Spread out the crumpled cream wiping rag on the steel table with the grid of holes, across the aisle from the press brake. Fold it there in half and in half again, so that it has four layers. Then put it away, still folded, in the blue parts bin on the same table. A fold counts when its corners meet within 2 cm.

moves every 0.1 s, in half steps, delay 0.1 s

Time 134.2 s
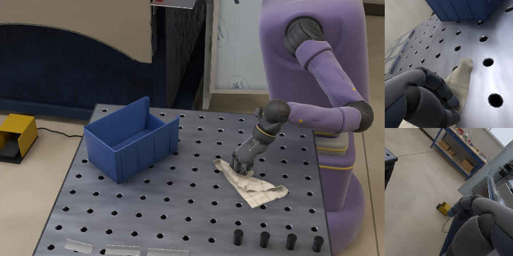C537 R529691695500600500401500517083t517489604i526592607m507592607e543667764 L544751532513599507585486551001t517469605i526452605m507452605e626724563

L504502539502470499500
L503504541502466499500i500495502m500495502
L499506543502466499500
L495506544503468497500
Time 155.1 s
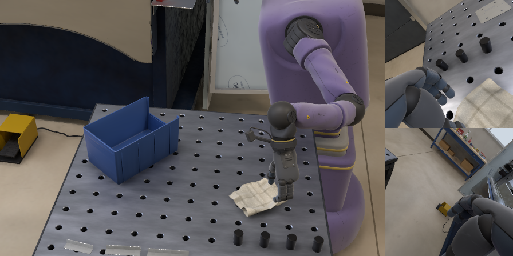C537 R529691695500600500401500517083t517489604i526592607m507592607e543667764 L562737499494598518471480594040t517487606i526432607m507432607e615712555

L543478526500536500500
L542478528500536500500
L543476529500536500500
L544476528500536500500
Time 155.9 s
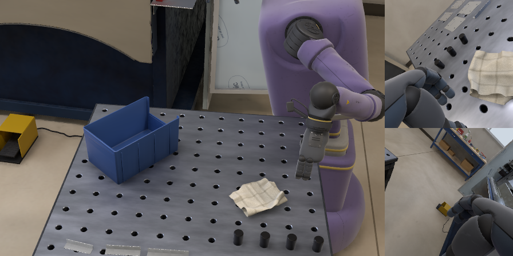C537 R529691695500600500401500517083t517489604i526592607m507592607e543667764 L580728511505598519525480595040t517487606i526432607m507432607e635716565

L517490511
hold
hold
L501496502
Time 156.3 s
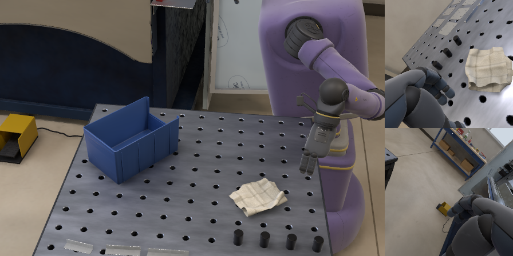C537 R529691695500600500401500517083t517489604i526592607m507592607e543667764 L583727513506598518533481592040t517487606i526432607m507432607e638716567

L492500494500492500500t500494500i500505500m500505500
L473510481499478498500
L460518471496468498500i500505500m500505500
L457520468494466500500t500496500i500505500m500505500
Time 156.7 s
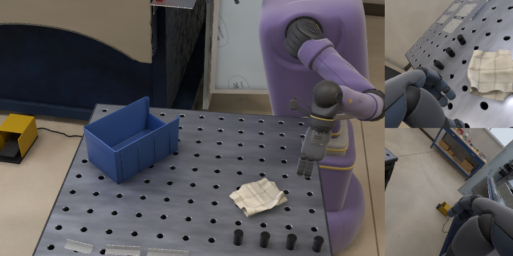C537 R530691695500600500401500517083t517489604i526592607m507592607e543667764 L579729510505598518523481596031t517483606i526436607m507436607e636716566

L459518467496464501500t500496500i500505500m500505500
L459516467497464500500t500496500i500504500m500504500e458488475
L457516468496466498500t500498500m500501500e455484475
L457518468494466500500t500495499i500504499m500502499
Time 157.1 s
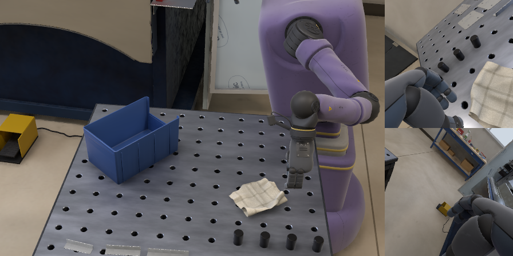C537 R529691695500600500401500517083t517489604i526592607m507592607e543667764 L569733502500599516496484599022t517479606i526442607m507442607e627714560

L459518469494464500500t500498500i500502500m500501500
L459518469494464500500t500496499i500504499m500502500
L461518470494468500500t500501500i500499500m500499500e435506484
L465524474497472500500
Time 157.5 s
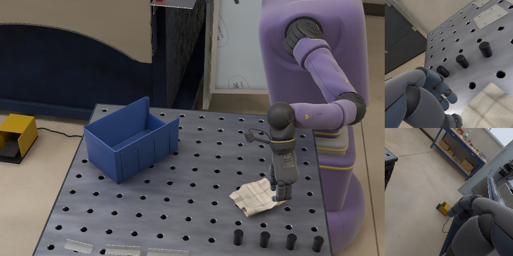C537 R529691695500600500401500517083t517489604i526592607m507592607e543667764 L559738494497599512470488595016t517475605i526444606m507444606e615712555

L476532484497478500500
L491542492
L499542498
L503534500
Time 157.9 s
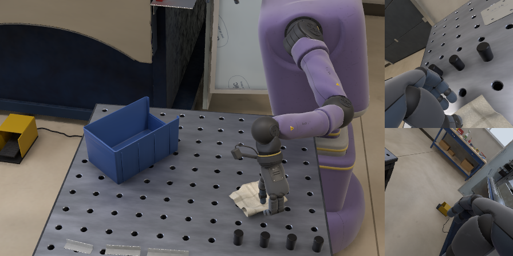C537 R529691695500600500401500517083t517489604i526592607m507592607e543667764 L555747491496599510459490590019t517477605i526442606m507442606e607713553

L501520502
L501508502
Lm500500501
L501502502501500502500
hold
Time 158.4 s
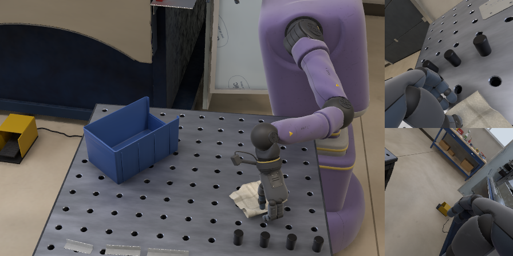C537 R530691695500600500401500517083t517489604i526592607m507592607e543667764 L555751491496600509459490591019t517477605i526443606m507443606e607715554

Lt500496501i500503501m500503501
Li500504501
Lt500495500m500504500
Lt500494499i500504500m500504500
Lt500494499i500504500m500504500
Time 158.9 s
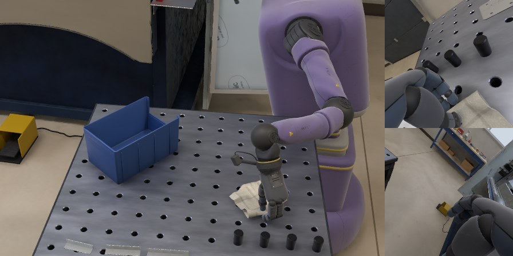C537 R529691695500600500401500517083t517489604i526592607m507592607e543667764 L555750490496600509459490591012t517474606i526446606m507446606e607715554

Li500504501m500504501
L503500503t500496500i500504500m500504500
Li500504500m500504500
L503498503t500497500i500505500m500505500
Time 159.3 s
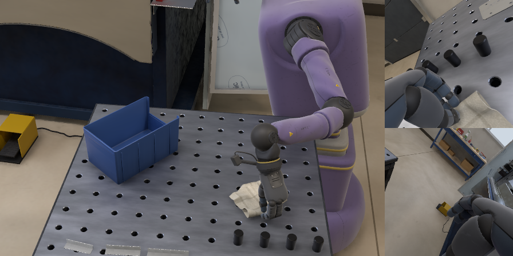C537 R529691695500600500401500517083t517489604i526592607m507592607e543667764 L555751490496599509459490591001t517468605i526452606m507452606e607715554

Lt500495500
Lt500494500i500504500m500504500
Li500505500m500505500
Lt500494498i500504499m500502499
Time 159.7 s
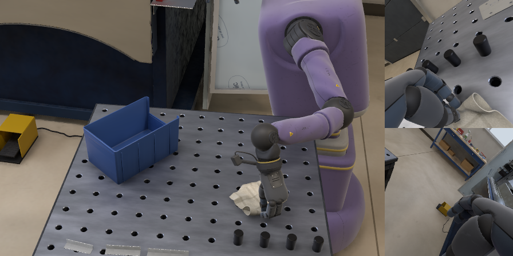C537 R529691695500600500401500517083t517489604i526592607m507592607e543667764 L555751491496599509459490591000t517468607i526455607m507455607e607715554

Lt500490496i500506497m500504498
Lt501489497i500507497m500505498
hold
hold
Li500506497m500504498
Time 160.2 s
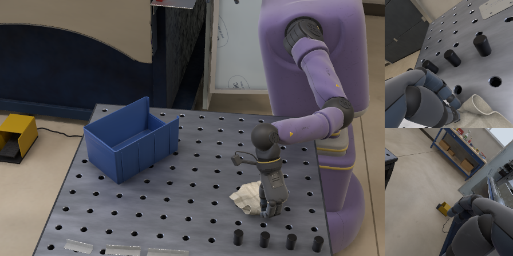C537 R529691695500600500401500517083t517489604i526592607m507592607e543667764 L555750491496599509459490591000t517468607i526456607m507456607e607715554

hold
Lt500489496
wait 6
L501494504
L501476507
L499456508t500489497
L497444513
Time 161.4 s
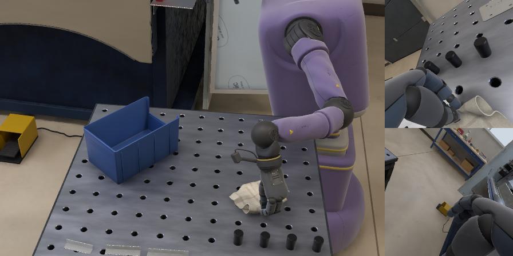C537 R529691695500600500401500517083t517489604i526592607m507592607e543667764 L555748491496599510459489590000t517468607i526456607m507456607e607715554

L496442514499502498500t500490497
L495440519495508497500e499480496
L493436526490514498500
L492434531489516496500
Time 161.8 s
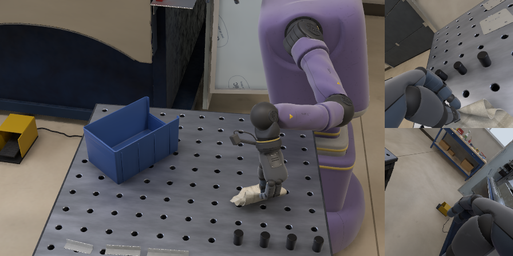C537 R529691695500600500401500517083t517489604i526592607m507592607e543667764 L553735495497600507462493592000t517468607i526456607m507456607e607712553

L490436529488518495500
L489444525489524496500
L494452521492530499500
L497456518494532500500
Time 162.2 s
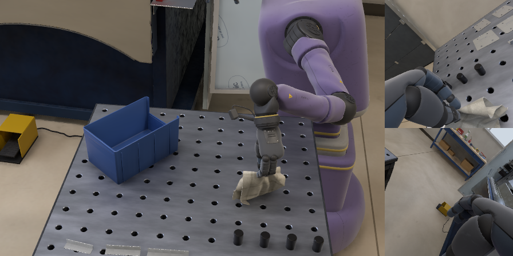C537 R529691695500600500401500517083t517489604i526592607m507592607e543667764 L550723500500600499478501597000t517468607i526456607m507456607e608710553

L497462515494528500500
L498476510497518500500
L501490504
hold
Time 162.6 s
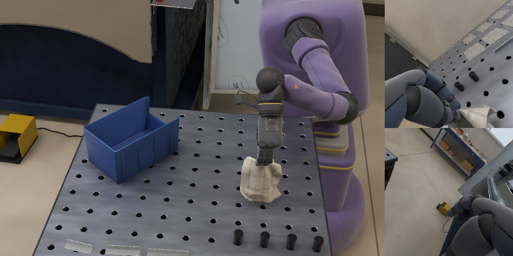C537 R529691695500600500401500517083t517489604i526592607m507592607e543667764 L550717502501600496495504600000t517468607i526456607m507456607e610710553

hold
hold
hold
hold
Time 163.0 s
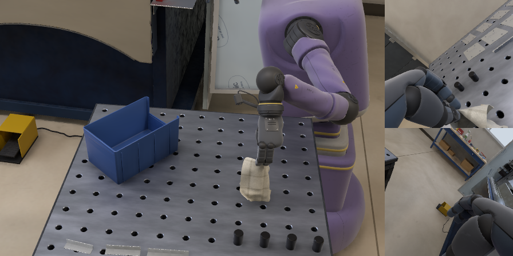C537 R529691695500600500401500517083t517489604i526592607m507592607e543667764 L550717502501600496495504600000t517468607i526456607m507456607e610710553

hold
hold
hold
hold
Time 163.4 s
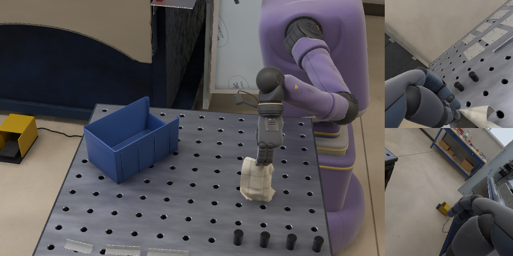C537 R529691695500600500401500517083t517489604i526592607m507592607e543667764 L550717502500600496495504600000t517468607i526456607m507456607e610710553

hold
hold
hold
hold
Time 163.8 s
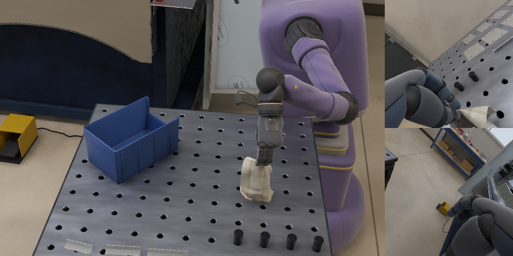C537 R529691695500600500401500517083t517489604i526592607m507592607e543667764 L550717502500600496495504600000t517468607i526456607m507456607e610710553

hold
hold
hold
hold
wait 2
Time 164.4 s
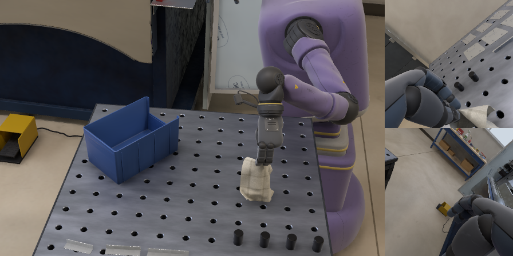C537 R529691695500600500401500517083t517489604i526592607m507592607e543667764 L550717502501600496495504600000t517468607i526456607m507456607e610710553

hold
hold
hold
hold
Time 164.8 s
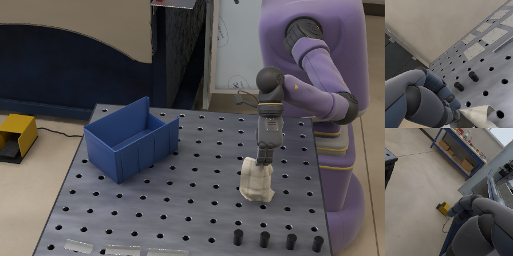C537 R529691695500600500401500517083t517489604i526592607m507592607e543667764 L550717502500600496495504600000t517468607i526456607m507456607e610710553

hold
hold
hold
hold
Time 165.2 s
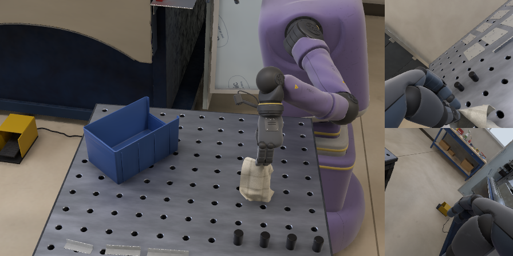C537 R529691695500600500401500517083t517489604i526592607m507592607e543667764 L550717502501600496494504600000t517468607i526456607m507456607e610710553

hold
hold
hold
hold
hold
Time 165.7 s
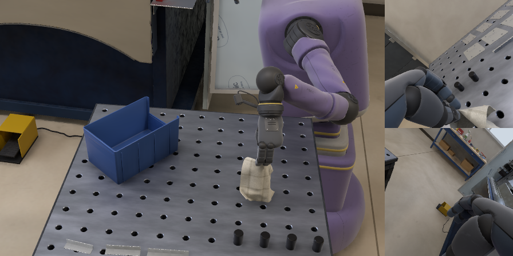C537 R529691695500600500401500517083t517489604i526592607m507592607e543667764 L550717502501600496494504600000t517468607i526456607m507456607e610710553

hold
hold
hold
hold
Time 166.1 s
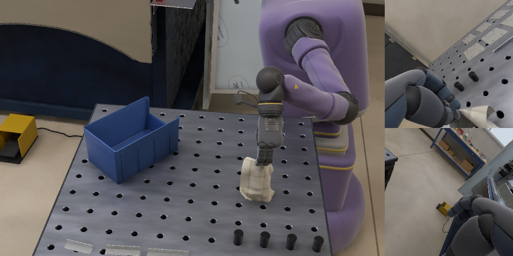C537 R529691695500600500401500517083t517489604i526592607m507592607e543667764 L550717502501600496495504600000t517468607i526456607m507456607e610710553

hold
hold
hold
hold
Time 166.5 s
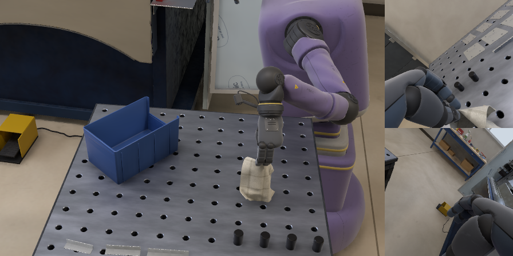C537 R529691695500600500401500517083t517489604i526592607m507592607e543667764 L550717502500600496495504600000t517468607i526456607m507456607e610710553

hold
hold
hold
hold
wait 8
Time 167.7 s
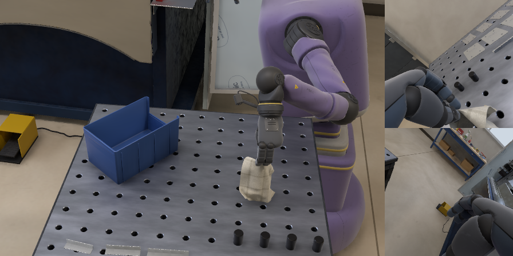C537 R529691695500600500401500517083t517489604i526592607m507592607e543667764 L550717502500600496495504600000t517467607i526456607m507456607e610710553

hold
hold
hold
hold
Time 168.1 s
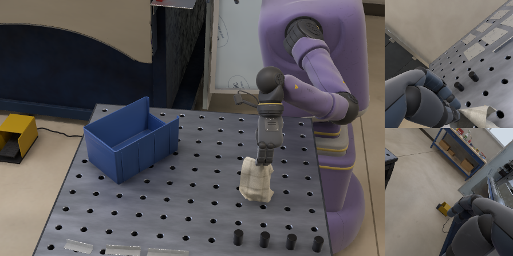C537 R529691695500600500401500517083t517489604i526592607m507592607e543667764 L550717502500600496494504600000t517467607i526456607m507456607e610710553

hold
hold
hold
hold
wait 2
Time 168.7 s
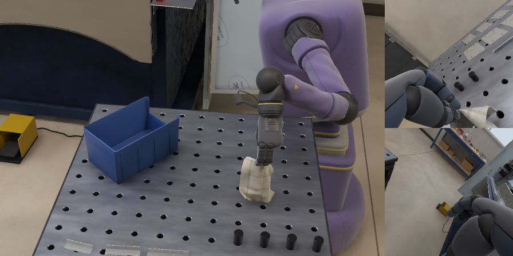C537 R529691695500600500401500517083t517489604i526592607m507592607e543667764 L550717502501600496494504600000t517467607i526456607m507456607e610710553

hold
hold
hold
hold
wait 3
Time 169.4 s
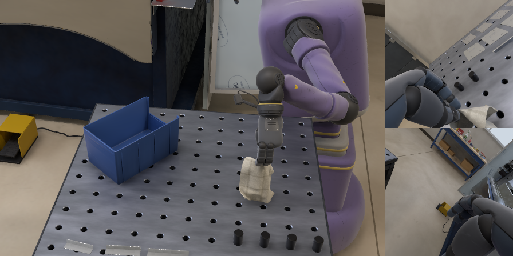C537 R529691695500600500401500517083t517489604i526592607m507592607e543667764 L550717502501600496494504600000t517467607i526456607m507456607e610710553

hold
hold
hold
hold
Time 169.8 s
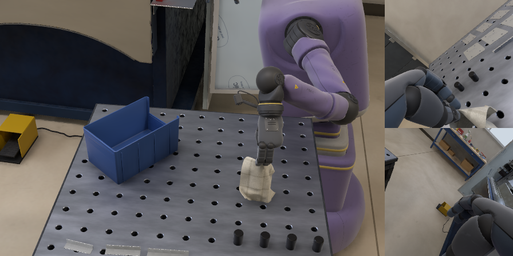C537 R529691695500600500401500517083t517489604i526592607m507592607e543667764 L550717502501600496495504600000t517468607i526456607m507456607e610710553

hold
hold
hold
hold
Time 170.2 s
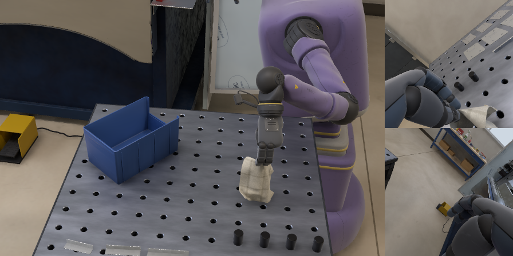C537 R529691695500600500401500517083t517489604i526592607m507592607e543667764 L550717502501600496495504600000t517468607i526456607m507456607e610710553

hold
hold
hold
hold
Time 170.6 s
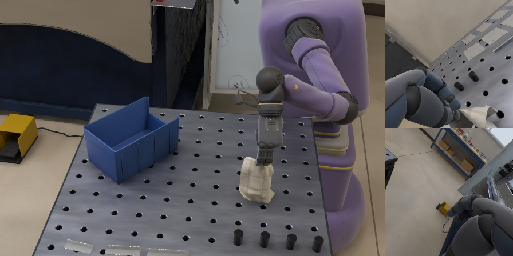C537 R529691695500600500401500517083t517489604i526592607m507592607e543667764 L550717502501600496495504600000t517468607i526456607m507456607e610710553

hold
L493496542500512500500e514500501
L489496583500522500500
L487496597503526500500
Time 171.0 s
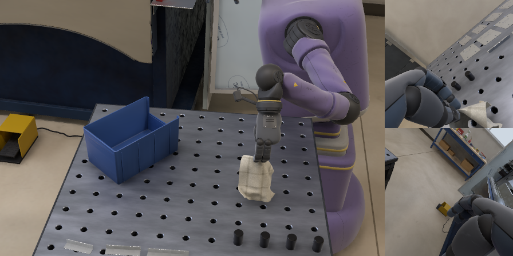C537 R529691695500600500401500517083t517489604i526592607m507592607e543667764 L548717508500600496501504600000t517468607i526456607m507456607e611710553

L486496595504528499500
L487498597504528499500
L488498594503526500500e504506502
L489500583506524500500
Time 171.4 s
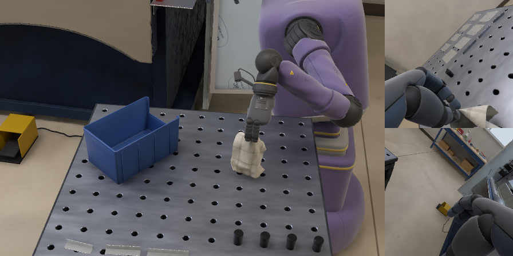C537 R529691695500600500401500517083t517489604i526592607m507592607e543667764 L544717529500600498521502598000t517468607i526456607m507456607e613714555

L492506562508522501500
L495518519518514503500
L502528477528506502500
L505536454534502503500
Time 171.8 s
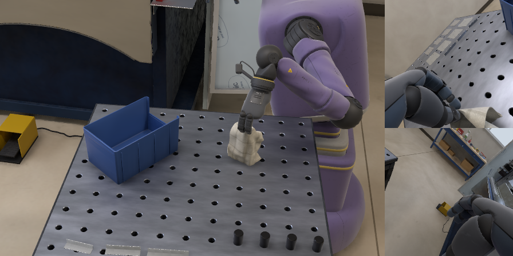C537 R529691695500600500401500517083t517489604i526592607m507592607e543667764 L542720538499600508533493594000t517467607i526456607m507456607e614716555

L505540446531500503500
L503542445528500502500
L505542446525500502500
L506542448521500503500
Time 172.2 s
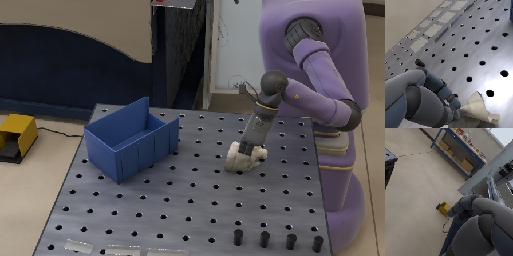C537 R529691695500600500401500517083t517489604i526592607m507592607e543667764 L543730526497595531534472590000t517467607i526456607m507456607e614719556

L506544451517500501500e492496496
L506542451511498501500
L504540452507498502500
L504536452
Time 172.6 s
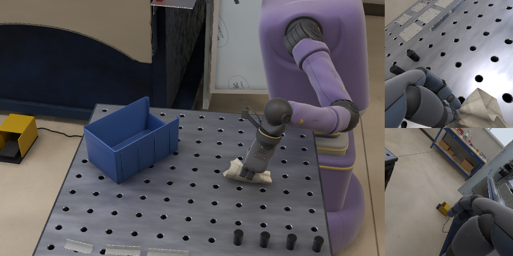C537 R529691695500600500401500517083t517489604i526592607m507592607e543667764 L544740515496590542534461586000t517467607i526456607m507456607e613719556

L505532454500500500500
L505524456
L502518462
L503510479
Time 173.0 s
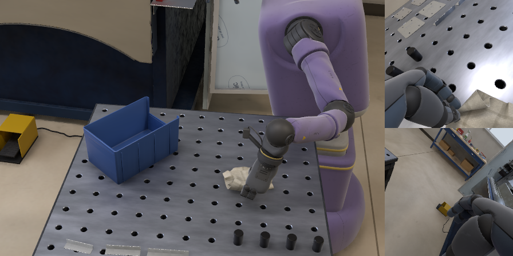C537 R529691695500600500401500517083t517489604i526592607m507592607e543667764 L545747505497590544534460585000t517467607i526456607m507456607e609718555

L503500495
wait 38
Lt500492498i500504498m500502499
Lt500500499i500496499m500495500
Lt500509499i500487499m500490499
